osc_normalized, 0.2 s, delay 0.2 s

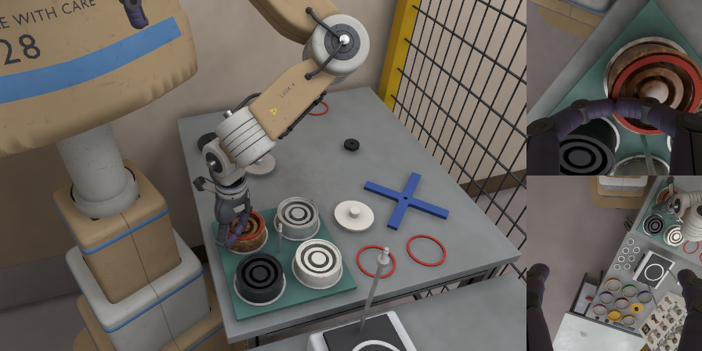R 282 -35 586, 0 0 -100, 0 100 0, 126, tips 0 -74 146, 0 74 147. L 208 173 56, 0 0 -100, -39 92 0, 0, tips 0 9 130, 0 -7 131. Base. Camera 660 -111 740, -57 45 -69, 63 78 -1

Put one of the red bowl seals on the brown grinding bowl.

[0.000, 0.000, 0.000, 0.000, 0.000, 0.000, -1.00, 0.000, 0.000, 0.000, 0.000, 0.000, 0.000, 0.000, 0.000, 0.000, 0.000, 0.000, 0.000, 0.99, 0.000, 0.016, 0.013, 0.000, -0.021, 0.020, 0.000, 0.000, 0.000]
